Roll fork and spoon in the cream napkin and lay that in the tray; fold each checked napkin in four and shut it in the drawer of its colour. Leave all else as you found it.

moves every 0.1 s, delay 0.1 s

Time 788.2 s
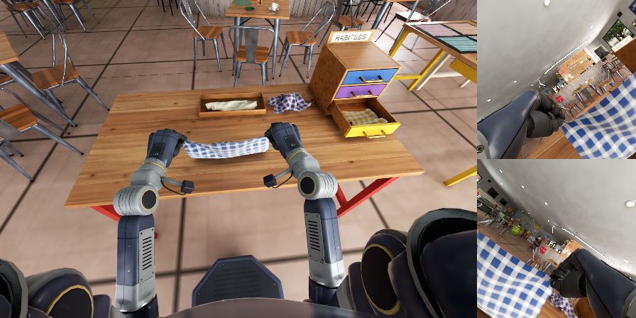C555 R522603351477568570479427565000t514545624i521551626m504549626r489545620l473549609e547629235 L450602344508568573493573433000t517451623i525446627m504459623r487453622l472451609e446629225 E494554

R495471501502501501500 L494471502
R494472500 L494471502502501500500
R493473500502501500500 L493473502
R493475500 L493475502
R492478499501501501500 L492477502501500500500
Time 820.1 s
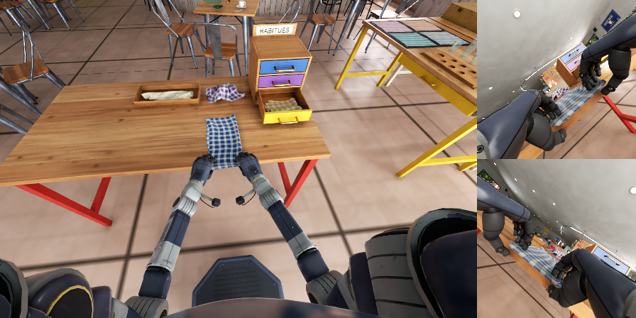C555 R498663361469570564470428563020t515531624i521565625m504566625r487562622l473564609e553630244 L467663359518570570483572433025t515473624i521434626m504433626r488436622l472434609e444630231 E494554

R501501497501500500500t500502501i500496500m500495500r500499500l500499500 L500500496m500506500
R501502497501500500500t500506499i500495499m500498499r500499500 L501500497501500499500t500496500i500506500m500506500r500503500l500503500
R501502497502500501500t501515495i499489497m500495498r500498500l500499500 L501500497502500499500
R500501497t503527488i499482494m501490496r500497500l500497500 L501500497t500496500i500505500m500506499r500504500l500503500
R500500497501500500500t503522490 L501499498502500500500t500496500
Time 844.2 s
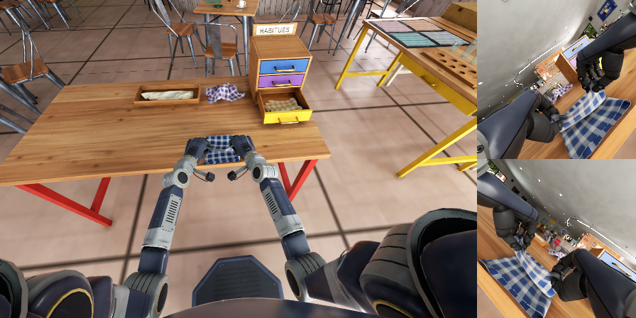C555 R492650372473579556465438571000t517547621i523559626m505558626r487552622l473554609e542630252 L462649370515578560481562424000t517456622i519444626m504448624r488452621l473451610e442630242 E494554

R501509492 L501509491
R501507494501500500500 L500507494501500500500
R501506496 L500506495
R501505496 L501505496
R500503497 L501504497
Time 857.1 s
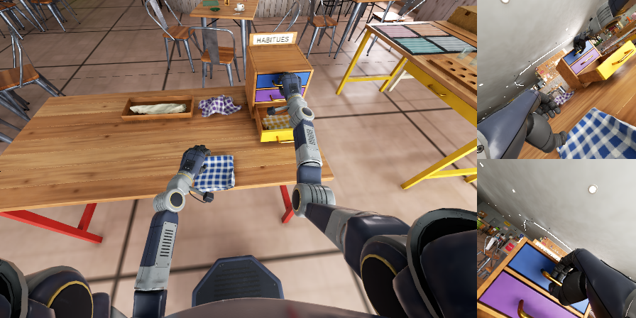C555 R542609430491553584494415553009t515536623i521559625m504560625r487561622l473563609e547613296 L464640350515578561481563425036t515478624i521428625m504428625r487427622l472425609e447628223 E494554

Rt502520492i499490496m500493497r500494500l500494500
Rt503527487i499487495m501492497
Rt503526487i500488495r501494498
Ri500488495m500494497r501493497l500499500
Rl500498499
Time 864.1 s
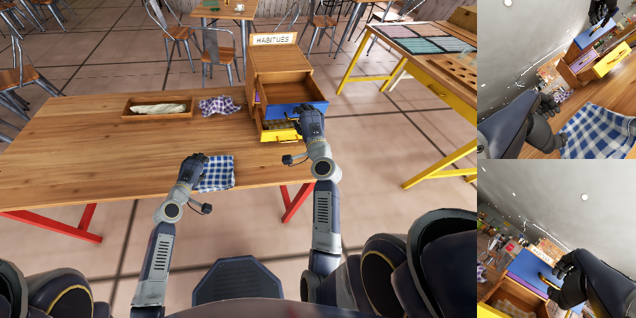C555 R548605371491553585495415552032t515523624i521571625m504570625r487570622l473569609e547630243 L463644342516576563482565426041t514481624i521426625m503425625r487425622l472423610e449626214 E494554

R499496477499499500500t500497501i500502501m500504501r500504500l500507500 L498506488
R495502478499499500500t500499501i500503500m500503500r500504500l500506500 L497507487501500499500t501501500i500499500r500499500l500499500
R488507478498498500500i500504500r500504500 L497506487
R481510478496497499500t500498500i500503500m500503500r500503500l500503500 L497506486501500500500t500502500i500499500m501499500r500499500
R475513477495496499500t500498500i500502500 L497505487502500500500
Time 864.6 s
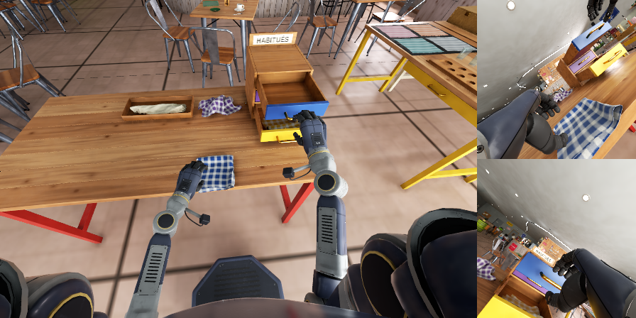C555 R544606359489556582492417555040t515519624i521574625m504575625r487575622l473577609e547628231 L462648335516574565482567428042t515482624i521424625m504424625r487424622l472422610e446623207 E494554

R471516476495495499500t500497500i500502500m500503500r500502500l500503500 L498506487i500498500m500498500r500498500l500499500
R469518476495495499500i500502500 L498507487501500500500t500501500i500499500m500499500
R468518477495495499500t500497500i500502500m500502500r500503500l500502500 L498507486t500501500i500499500m500499500l501498500
R467520478495495500500i500502500r500502500 L498507486501500499500
R468520478496495500500t500498500i500502500m500502500r500502500l499502500 L498507487502500499500t500501500i500499500m500499500r500499500
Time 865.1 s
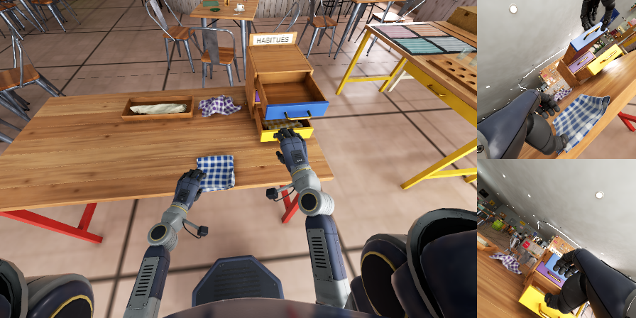C555 R527617346483563575486423562047t515516624i521577625m504578625r487578622l473580609e547623217 L461651329517573566483568429046t515484624i521423625m504423625r487422622l473420610e448620201 E494554

R470521479496495499500i500502500 L498507487t500501500
R472521480497495499500t500499500r500502500 L499506487501501500500t500501500i500499500m500499500l500499500
R475523481498495500500t500499500r500501500l500501500 L498506488501501500500t500501500
R476525481498495500500t500499500i500501500m500501500r500501500 L498506489501500500500t500502500i500499500m500499500r500499500
R476528481499495500500 L498506490t500501500
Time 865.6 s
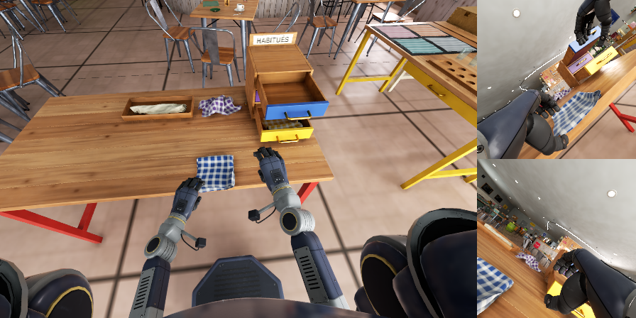C555 R512629335478567570479426564050t515514624i521579625m504579625r487580622l472582609e551618209 L460655322517571568483570431048t515485624i521422625m504421625r487421622l473419610e454617197 E494554

R475530481499495500500t500499500l500501500 L498505490501500500500t500501500i500498500m500499500r500498500l500499500
R476533481499495499500 L499505491m500499500
R477534482499495499500i500501500m500501500r500501500 L499505492501500500500t500501500m500499500
R479534483499495500500 L499505492501500499500m500499500
R480531484499496500500t500499500 L499505493t500502500i500499500m500499500r500499500l500499500
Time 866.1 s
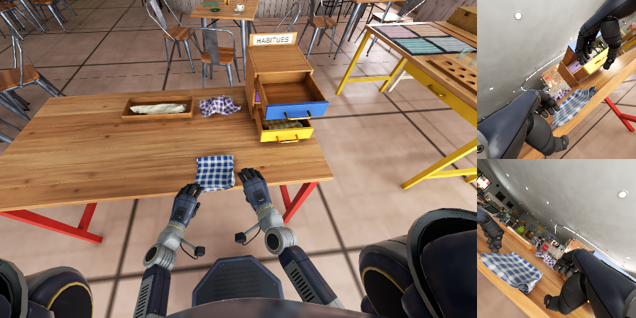C555 R499647325472569567473427563052t515514624i521580625m504581625r487581622l472583609e561618210 L459658318517570569483572432051t515486624i521420625m504420625r487419622l473418610e458615195 E494554

R482528486499496500500 L499504495
R485524488499497500500i500501500m500501500r500501500l500501500 L499503496i500499500m500499500l500499500
R489519492500498500500 L500503497m500499500
R493513496500498500500 L500503499
R496507501 L499502503
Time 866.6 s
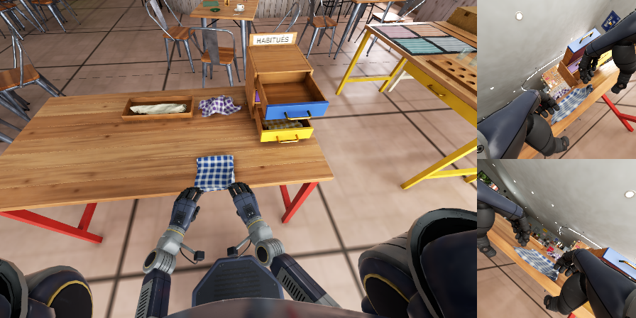C555 R492659320468569565470428562053t515513624i521581625m504582625r487582621l472584609e563619214 L459660316518570569483572432053t515487624i521419625m504419625r487419622l473416610e460615195 E494554

R499503507 L499501508
R499502514 L498501515
R498501520 L498501520
R498501522 L498501522
R498501522 L498501521
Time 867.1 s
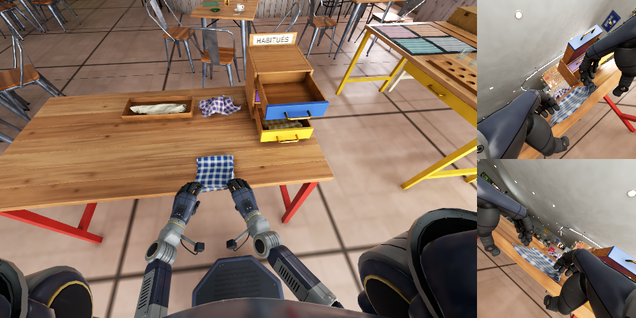C555 R490660328468569565470428562053t515513624i521581625m504582625r487582621l472584609e561623220 L457661324518570569483572432053t515487624i521419625m504419625r487419622l473416610e456619201 E494554

R499501518 L499501518
R499500513 L499500514
R499499507 L499499507501500500500
hold
L500499499
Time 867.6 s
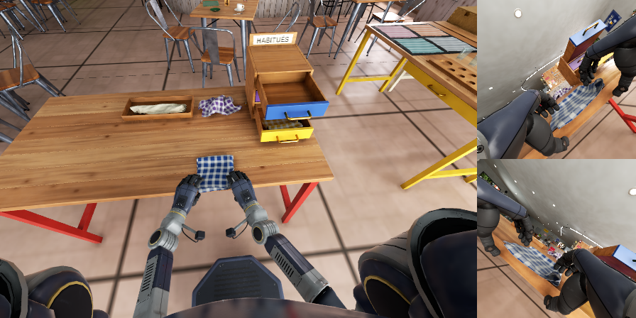C555 R490661334468569565470428562053t515513624i521581625m504582625r487582621l472584609e559625224 L457661331518569570483572433053t515487624i521419625m504419625r487419622l473416610e454622206 E494554

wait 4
R500500500
hold
hold
R500500499
hold
R500501499i500499500m500499500r500499500l500499500 L500501499m500501500
R500503499 L500503499e497500499
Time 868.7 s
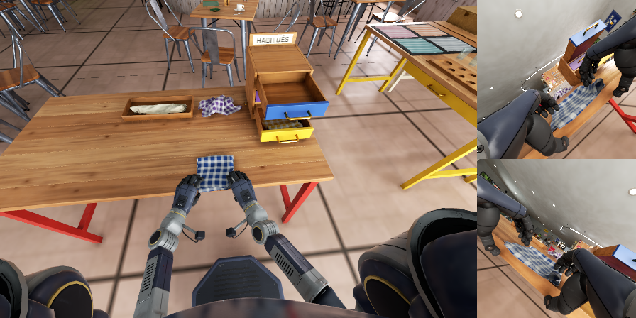C555 R490661334468569565470428562053t515513624i521581625m504582625r487582621l472584609e559625225 L457661331518569570483572433053t515487624i521419625m504419625r487419622l473416610e455622206 E494554

R500504499500500499500t501503500r500494500l500494500 L500505499499500500500t500499500i500501500r501501500l500501500
R500505499499500499500t501509499i500496500m500498500 L501507498m500501500
R500507499t500503500i500498500m500499500l500495500 L500507498t501497500i500502500r500502500l500502500
R500507499t500510499i500494500m500496500r500497500l500497500 L500507499499500501500t501492500i499504500m500502500
R500505499t500499500i500499500m499500500 L501506499t500498500i500501500m500501500l500502500
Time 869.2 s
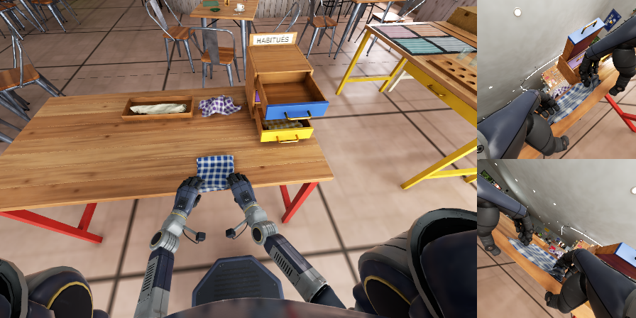C555 R490665334469570564469429563044t515519624i521578625m504579625r487576622l472577609e559625226 L457665330517570569483571432048t515484624i521421625m504420625r487420622l473418610e454623207 E494554

R500504499t500505500i500497500m500498500r500497500l500498500 L501504499t500493499i500504499m500503499r500506500l500506500
R500504499499500499500t500495501i500499500m500499500r500502500l500503500 L500504498t500503500i500501500m500502500r500501500l500501500
R500503499m500498500l500503500
R500502498499500500500t500501500i500499500m500495500r500498500l500498500 L501503498t500498500i500505500m500505500r500503500l500503500
R500501497 L502501497500500500500t500496500i500505500l500503500
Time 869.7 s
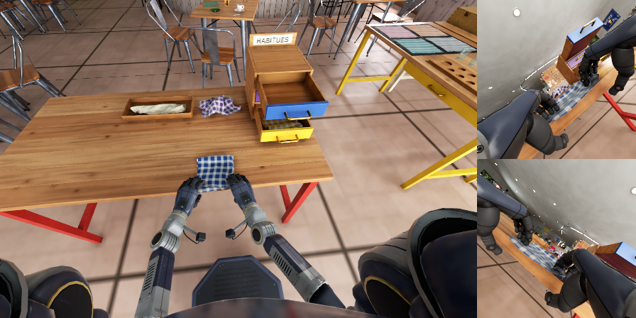C555 R490665334469570564469429563045t515518625i521579626m504578625r487576622l472578609e559626226 L457665330517570569483571432048t515483624i521420625m504419626r487423622l472421610e454623207 E494554

R499500496500500500500t500506500i500499500m500488500r500495500l500494500 L502499496t500490500i500512500r500505500l500510500
R498498493501500500500t500505500r500495500l500495500 L503498494501500499500t500497500i500512500m500499500r500505500l500503500
R498496492502500501500t500511500m500499499r500490500l500489500 L503497493t500490500i500513500m500498500r500512500l500510499
R499497493t500507498i500494499m500497498r500498500l500498500 L503497493501500500500t500499500i500503499m500502500r500503500l500501499
R499497496t500501500i500496500m500494499r500498500l500498500 L502498495t501489498i500506498m500507499r500501500l500501500
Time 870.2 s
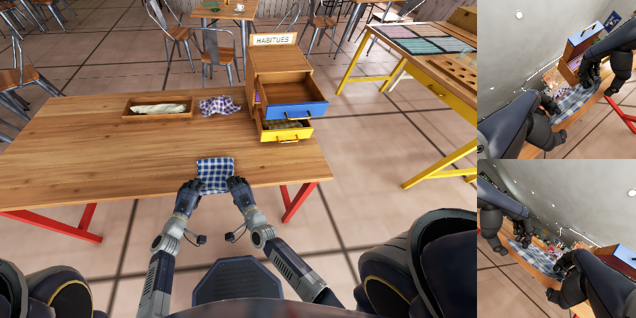C555 R489664331468568566470427562030t515530624i521576625m504573625r487565622l472567609e560625224 L458663328518568571483573434032t515473624i521430626m504421626r487434622l472432609e456621205 E494554

Rt500502500i500489500m500488500r500496500l500497500 L501499498t500497500i500503499m500508500r500504500l500504500
Rt500500501i500489500 Li500499500m500512500l500505500
Rt500503500i500489500m500495500 Lt499500501i500498500m500511500l500505500
Rt500503500i500495500m500498499 Lt499501500i500501500m500501500r500500499l500499500
Rt500506498i500497499m500496498r500497500l500496500 Lt501488496i500509498m500502498r500500499l500499500
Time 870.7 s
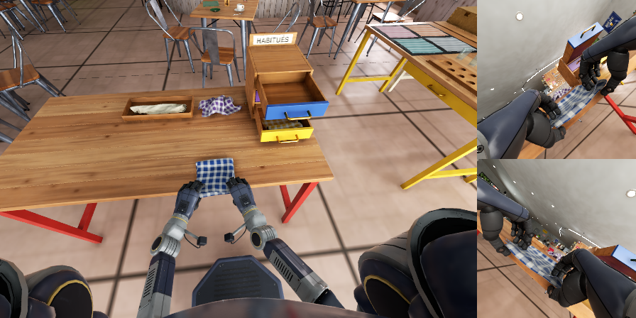C555 R489663331468568566470427561018t515531624i521564626m504565626r487561622l472564609e559625223 L458663327518568571483573434023t515469624i521430625m504432626r487437622l472436609e456621204 E494554

Rt501515495i500492497m501493497r500496500l500495500 Lt502477491i499515497m500506497
Rt502518494i499489497m501491498 Lt503472489i499516496m500508497l500501500
Rt502515495i499490497m501492498 Lt502482492i499514496
Rt501508497m500494498 Lt501489496i500512497r500502500l500502500
Rt500503499i500494498m500495498r500499500l500499500 Lt500495498i500510497m501504499
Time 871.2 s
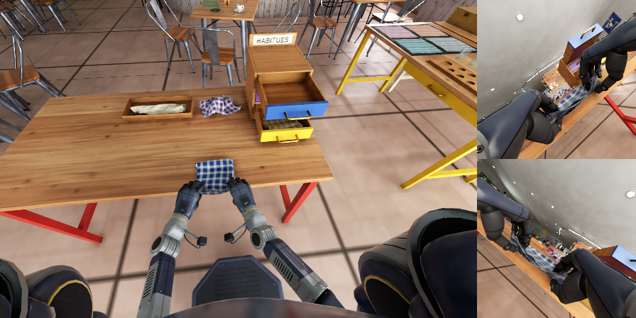C555 R489662331468568566470426561003t516543621i521561625m504561625r487557622l473559609e559625224 L459662327518568571483573434003t517453620i521436625m504435624r487438621l472436609e456621205 E494554

Rt499497501i500497499m500496499 Lt500500501i500507499m501503500r500502500l501502500
Rt500496501r500499500l500499500 Lt499505502i500504499m500501500r500502500
R501504499t500499500 Lt499506502i500503499m500501500
Rt500500501 Lt499503501i500504499m500501500l500501500
Ri500498500 Lt500499500m500502500
Lt500497499i500505499
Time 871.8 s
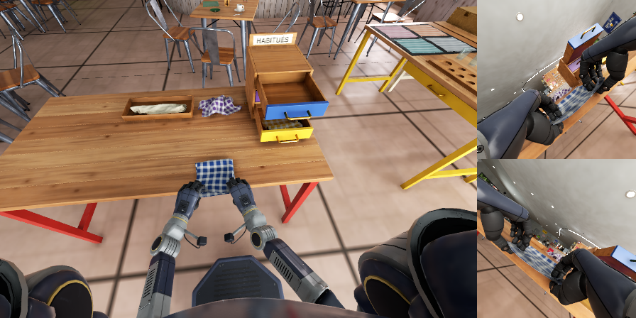C555 R489662331468568566470426561007t516539623i521561625m504561625r487556622l473558609e560625224 L459663327518568571483573434009t516460622i521436625m504435625r487440621l473438609e456621205 E494554

Rt500499500r500499500l500499500 Lt500496499i499506499
Rm500496499r500498500 Lt500495499
Rt500498500 Lt500495498i499507498m500503499
Ri500499500l500499500 Lt501494498i500508498r500501500l500501500
Rt500498501 L499503500r500502500
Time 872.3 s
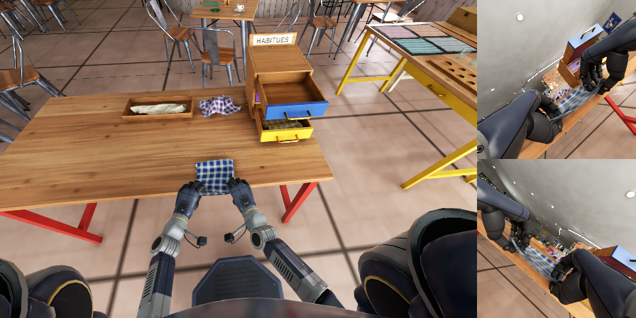C555 R489662331468568566470426561009t516537623i521561625m504561626r487555622l473557609e560625224 L459662327518568571483574434005t516456621i521437625m504436625r487440621l473438609e456621205 E494554

Lt500498499i500506498
Rt500498501 Lt499503501i500504499m500501500
R500504499500500500500t500503499i500497499 Lt499502501
R500503499t500505498m500495499 L499502499500500500500t499500500m500502500
R500502499500500500500t501510496i500494498m500494498 L500501499501500500500t500497499i499505499
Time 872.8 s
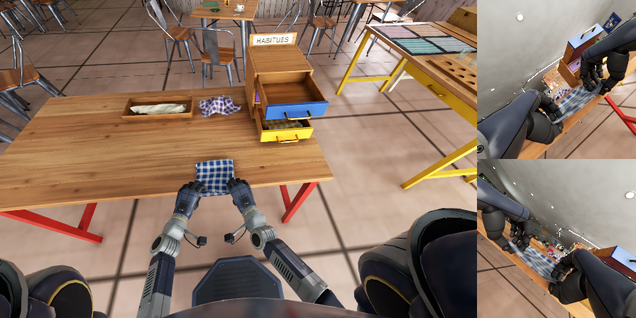C555 R489662331468567567470426560008t516538623i521560625m504561626r487555622l473556609e560625224 L458662327518568571483574435007t515459623i521437625m504436625r487441622l473439609e456621204 E494554

R500501498501500501500t501514494i499491497m500492497 L500500499502499499500t501496499i499506499l500501500
R500501498t502519492i499488496m500491497 L500499498502499499500t501495498m500503499
R500500498501500501500i499488496m500492497 L501498498502500500500t501494498i500507498
R501500498501500500500t502518492i500487495 L501498498t501493498i500507498m500503499r500501500l500501500
R501501498501500500500t502514494i500488496r500499500l500499500 L500499499501500499500t501493498i500507498m500503499
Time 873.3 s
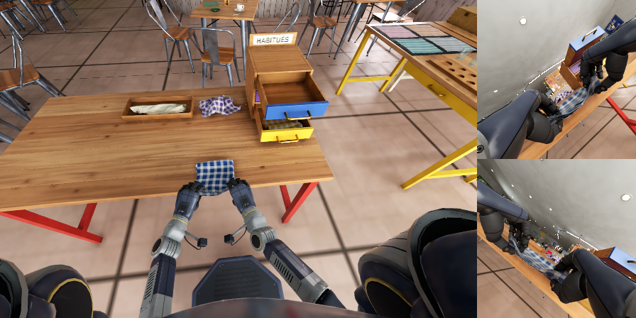C555 R489661330467565569472424558000t516544621i521560625m504559625r487555622l473556609e561625224 L459661327518565574484576437002t516456622i521440625m504438625r487442621l472440609e458621204 E494554

Rt502515494m501492497 L500499499t501492497i500508498
Rt502516493i499487496 Lt500494498i500507498r500501500l500501500
Rt502518492i499486495m501491496r500499500l500499500
Rt502519491i498485494m500490496 Lr500501500
Rt502520490i498484494r500499500l500499500
Rt502521490 Lt500493497m500503499r500501500
Rt503522489i500483493m501489495
Rr500499500l500499500
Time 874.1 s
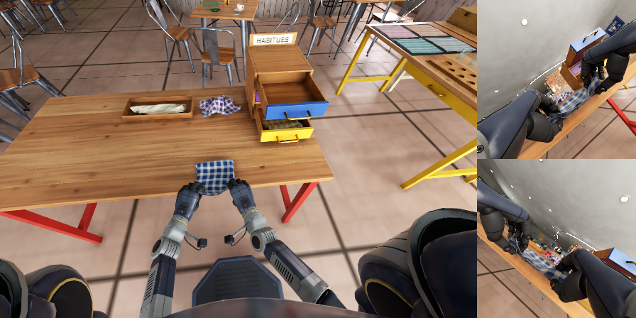C555 R489661330467564569472423557000t516544622i522559625m505558626r487552622l473554609e561624224 L459661327519564574485577438001t516456622i521440625m504439624r487444622l472442609e458620204 E494554

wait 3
R500499499 L500497500
R499496499 L500494500
R499493499 L500491500
R500490499 L500490500
R500488499 L500488500
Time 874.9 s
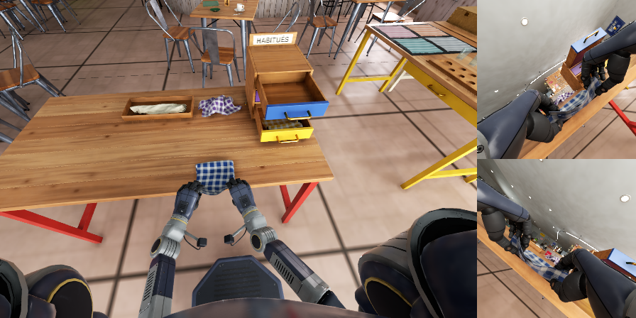C555 R488659330467564569472424558000t516544622i522559625m505558626r487552622l473554609e560624222 L459658327519564574485576437001t516456622i521440625m504440624r487444621l472442609e458620203 E494554

R500487499 L500487500
R500486501 L500486501
R500484503 L500485503
R499482505 L500482506500500501500
R499480507499500500500 L499480508499500501500
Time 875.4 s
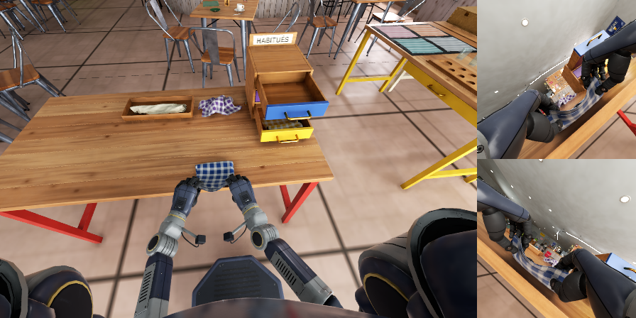C555 R488651331467564569472424558000t516544622i522559625m505558626r487552622l473554609e559623220 L459651328519565574485576437001t516456622i521441625m504440624r487444621l472442609e455620202 E494554

R499479510 L499479510e482504502
R499478511499500499500 L498478511499500500500e479505505
R498477512498500499500 L499477512498500500500e480506507
R499477513498500499500 L499476512
R499477512 L499475512499500501500
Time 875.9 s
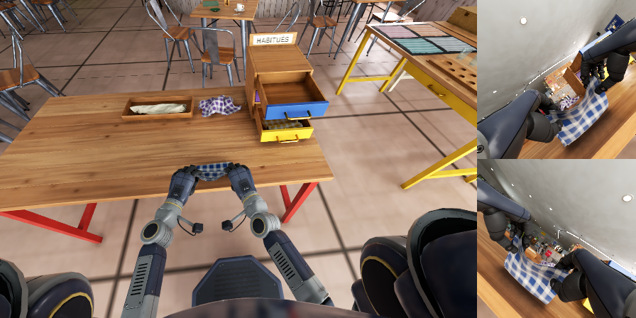C555 R488639337467567567471426560000t516544622i522559625m505558626r487552622l473554609e547624219 L458639334518567572484574435001t516456622i521441625m504440624r487444621l472442609e446622205 E494554

R499476512499500500500 L499476512498500501500
R500475513498500499500e466498506 L500476513
R501474514498500499500e467498510 L500475514498500500500
R501473515498500500500e472499515 L501474515497500500500
R501471516498500499500e475500520 L501473515497499501500
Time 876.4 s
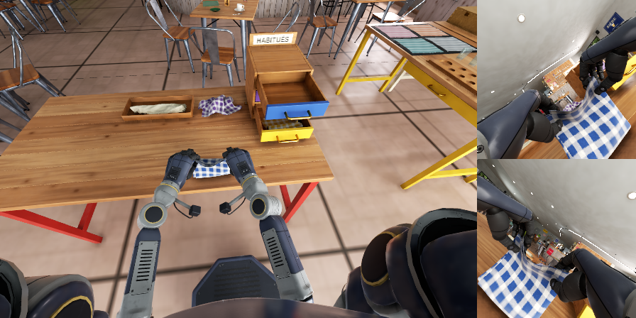C555 R487626344469570564469429563000t516544622i522559625m505558626r487552622l473554609e530623223 L458626341518569570483572433001t516456622i521441625m504440624r487444621l472442609e447626215 E494554

R502471517498500499500e477500523 L502472515498499501500
R503472516498500499500e479500525 L502472515498500501500
R503474514e480498524 L502474515497500500500
R503476513499500500500e479496522 L502476513497500500500
R501481511499500500500e481495520 L502480510
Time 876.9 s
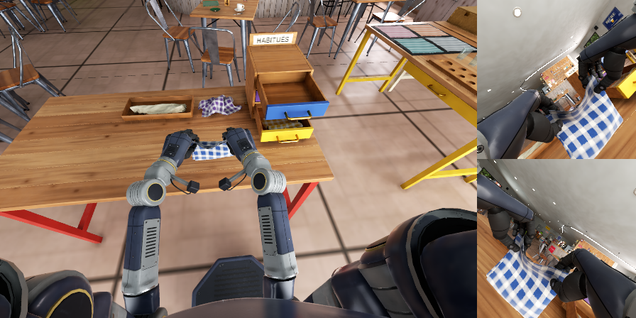C555 R488612353470573561468432566000t516544622i522559625m505558626r487552622l473554609e517622236 L459612350517573566483568429001t516456622i521441625m504440624r487444621l472442609e444630232 E494554

R501486508499500499500e485495515 L501485507499500501500
R501492504 L501492504
R501496500
hold
hold
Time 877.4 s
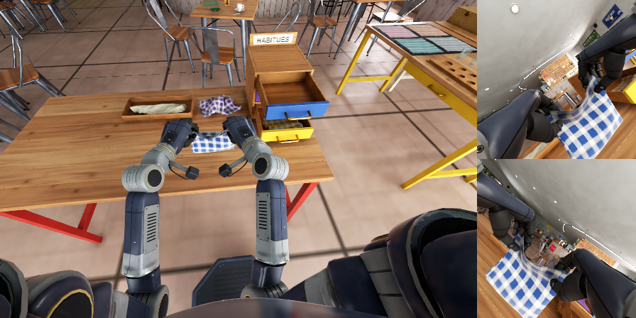C555 R488607356471575560467433567000t516544622i522559625m505558626r487552622l473554609e513620239 L459607353516574565482567428001t516456622i521441625m504440624r487444621l472442609e443630237 E494554

hold
hold
hold
hold
hold
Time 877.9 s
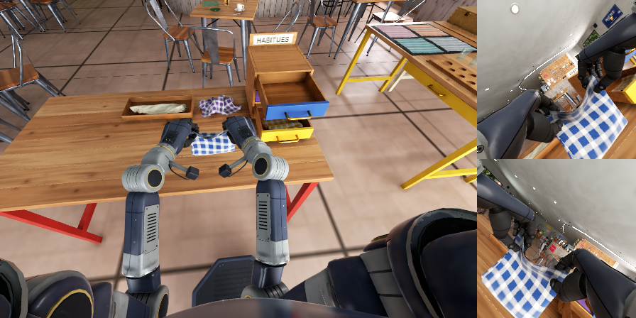C555 R488607356471574560467433567000t516544622i522559625m505558626r487552622l473554609e513620239 L459607353516574565482567428001t516456622i521441625m504440624r487444621l472442609e443630237 E494554

hold
hold
hold
hold
hold
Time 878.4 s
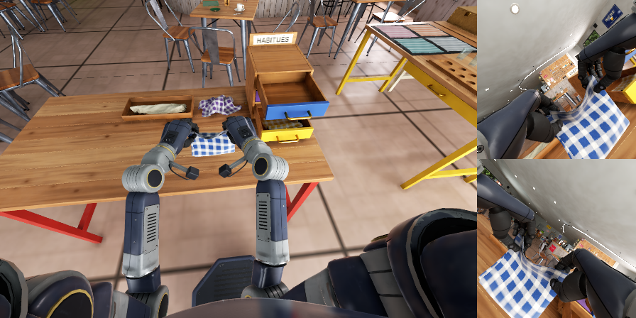C555 R488607356471574560467433567000t516544622i522559625m505558626r487552622l473554609e513620240 L459607353516574565482567428001t516456622i521441625m504440624r487444621l472442609e443630237 E494554

hold
hold
hold
hold
hold
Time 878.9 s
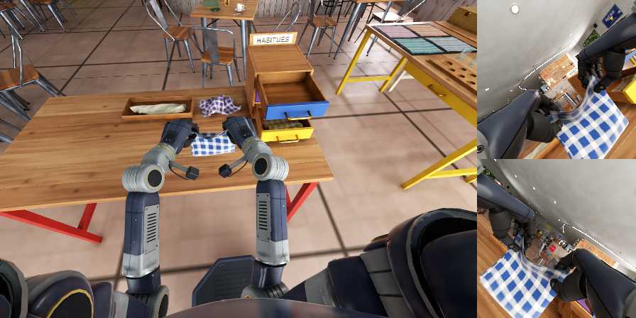C555 R488607356471574560467433567000t516544622i522559625m505558626r487552622l473554609e513620240 L459607353516574565482567428001t516456622i521441625m504440624r487444621l472442609e443630237 E494554

hold
hold
hold
hold
hold
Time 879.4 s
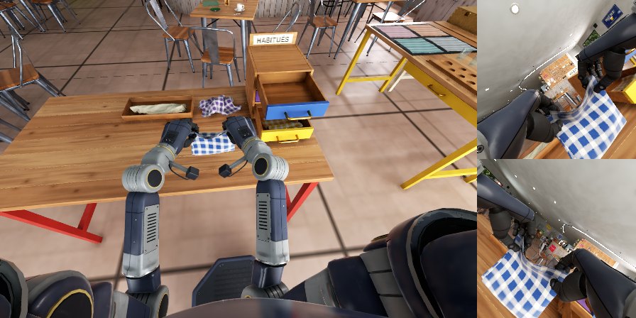C555 R488607356471574560467433567000t516544622i522559625m505558626r487552622l473554609e513620240 L459607353516574565482567428001t516456622i521441625m504440624r487444621l472442609e443630237 E494554

hold
hold
hold
hold
hold
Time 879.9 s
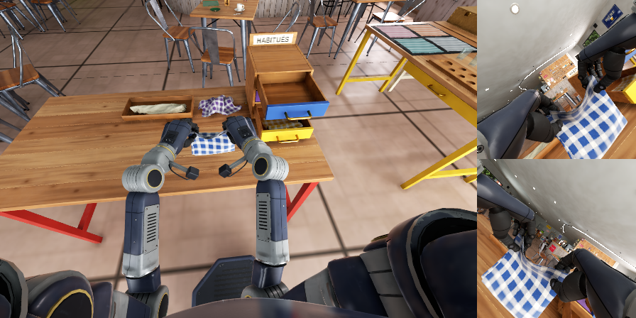C555 R488607356471574560467433567000t516544622i522559625m505558626r487552622l473554609e513620240 L459607353516574565482567428001t516456622i521441625m504440624r487444621l472442609e443630237 E494554

hold
hold
Re506504502
R501499499e518510505
Re526513508
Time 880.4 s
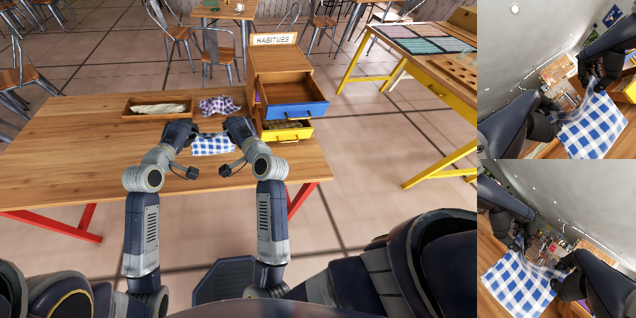C555 R488607356471574560467433567000t516544622i522559625m505558626r487552622l473554609e517622241 L459607353516574565482567428001t516456622i521441625m504440624r487444621l472442609e444630237 E494554

Re527512508
Re526510508
Re523508508
hold
hold
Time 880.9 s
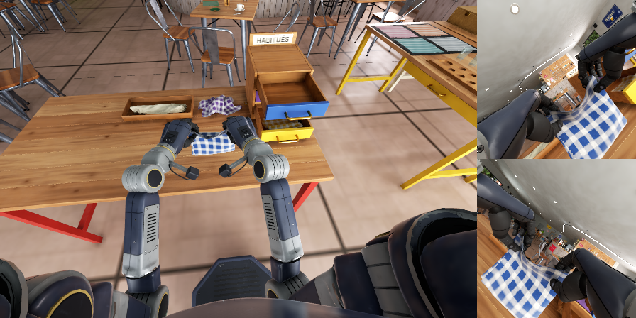C555 R488607356471574560467433567000t516544622i522559625m505558626r487552622l473554609e528627244 L459607353516574565482567428001t516456622i521441625m504440624r487444621l472442609e443630237 E494554

hold
R501501495 L501500495
R503502491 L503501491
R504502488e513503491 L504501487
R505502486 L504501486
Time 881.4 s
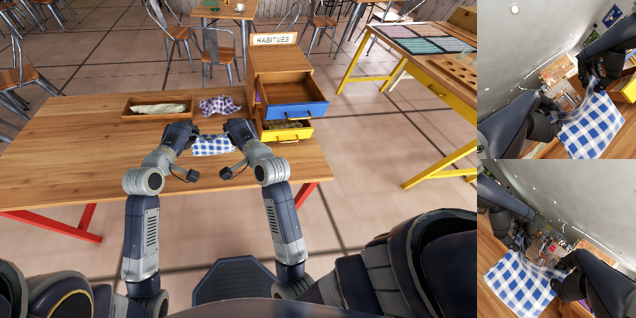C555 R489608353471574560467433567000t516544622i522559625m505558626r487552622l473554609e533628242 L460608350516574565482567428001t516456622i521441625m504440624r487444621l472442609e444630234 E494554

R504503485 L504502486
R504503487e528503497 L504503487
R503501488e519501495 L504503488
R503501488e505499488 L503502488
R503502487e491496480 L503502487
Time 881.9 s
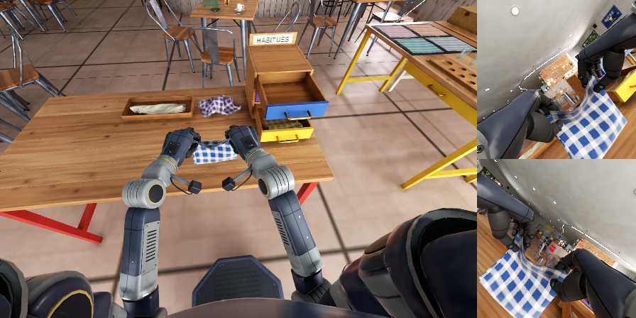C555 R491609347470574560467433566000t516544622i522559625m505558626r487552622l473554609e543629238 L461609343516574565482567428001t516456622i521441625m504440624r487444621l472442609e445629225 E494554

R502503486e484494476 L503502487
R503503486e485493476 L503502487
R504503488e489494480 L503502488
R503503490e493495485 L503502491
R502501494e497497492 L502502495
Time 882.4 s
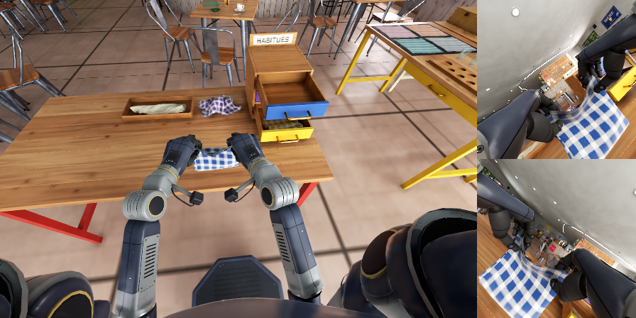C555 R492611341471574560467433567000t516544622i522559625m505558626r487552622l473554609e536626227 L463611338516574565482567428001t516456622i521441625m504440624r487444621l472442609e446627218 E494554

Re499499497
L500499499
hold
hold
hold
hold
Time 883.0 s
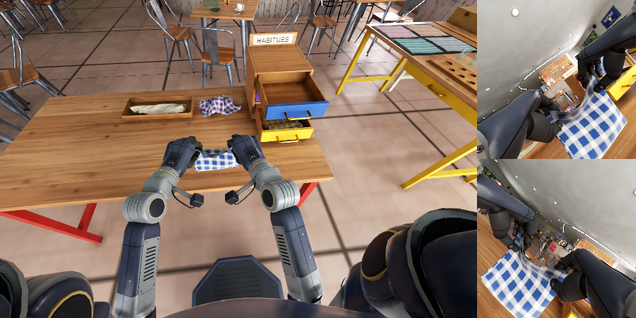C555 R493611340471574560467433567000t516544622i522559625m505558626r487552622l473554609e536625226 L463611337516574565482567428001t516456622i521441625m504440624r487444621l472442609e446627218 E494554

hold
hold
Re507502502
Re513504505
R501500499e514504506
R501500499e512503505
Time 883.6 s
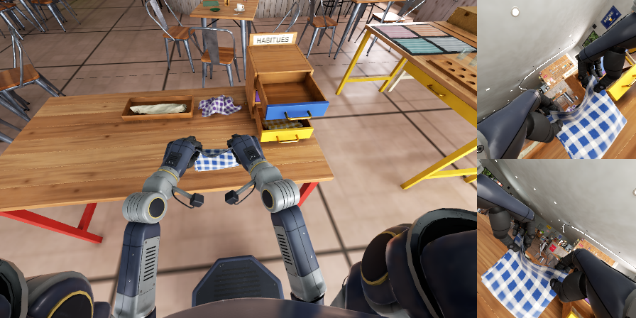C555 R493611340471574560467433567000t516544622i522559625m505558626r487552622l473554609e540627228 L463611337516574565482567428001t516456622i521441625m504440624r487444621l472442609e446627218 E494554

Re507502503
hold
hold
hold
R502494503 L503494503
R505488507 L505488507
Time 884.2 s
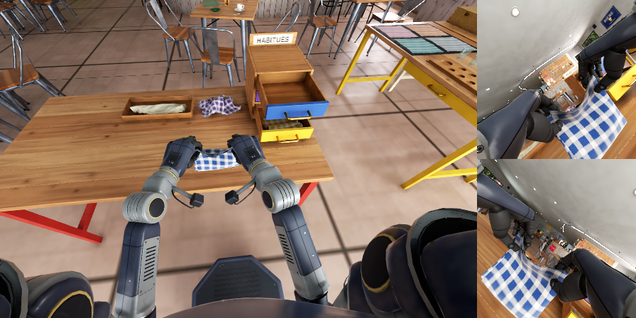C555 R493610341471574560467433566000t516544622i522559625m505558626r487552622l473554609e543627231 L464610338516574565482567428001t516456622i521441625m504440624r487444621l472442609e446628219 E494554

R508485511 L507485510
R508482512 L508482512
R509480513 L509480513
R508479514 L509479514
R507478514 L507478515
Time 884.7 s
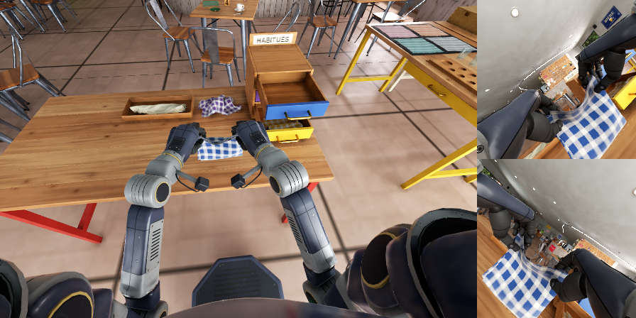C555 R497600348471574560467433567000t516544622i522559625m505558626r487552622l473554609e554630250 L467600345516574565482567428001t516456622i521441625m504440624r487444621l472442609e443630235 E494554

R505477515 L505477515
R503475516 L503475515
R502473516 L502473516
R501470518 L501470518
R501468519 L501467520
